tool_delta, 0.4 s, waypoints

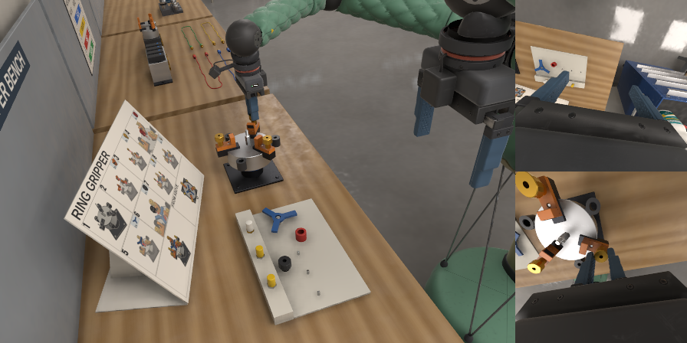R -67 533 963, 0 100 0, -30 0 95, 24. L 215 310 419, 0 100 0, 24 0 -97, 110. Camera 686, -6 61 79, 99 10 0

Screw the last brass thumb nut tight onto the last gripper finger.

R500500500500500604476 L500500500500500500500
